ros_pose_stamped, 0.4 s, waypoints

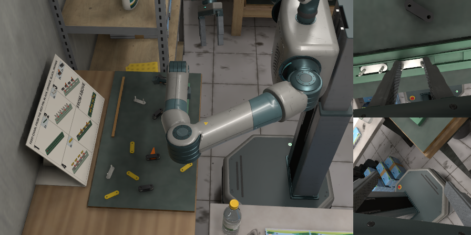R 359 -247 105, -8 68 -73, 51 -60 -61, 128. L 483 111 47, 0 -1 -100, -2 -100 1, 43. Base. Camera 399 1239 1496, 5 -61 -79, -100 -5 -3
right_pose: {position: {x: 0.3590, y: -0.2468, z: 0.1048}, orientation: {x: -0.893, y: -0.261, z: -0.063, w: 0.362}}
right_gripper: {position: 0.1280}
left_pose: {position: {x: 0.4829, y: 0.1108, z: 0.0471}, orientation: {x: 1.000, y: -0.011, z: -0.001, w: 0.003}}
left_gripper: {position: 0.0426}
base: {forward: 0.0000, left: 0.0000, turn_left: 0.000}

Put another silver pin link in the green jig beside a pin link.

right_pose: {position: {x: 0.3592, y: -0.2467, z: 0.1049}, orientation: {x: -0.893, y: -0.261, z: -0.062, w: 0.362}}
left_pose: {position: {x: 0.4810, y: 0.1132, z: 0.0443}, orientation: {x: 1.000, y: -0.011, z: -0.002, w: 0.001}}
left_gripper: {position: 0.0347}
base: {forward: -0.0001, left: -0.0002, turn_left: 0.000}
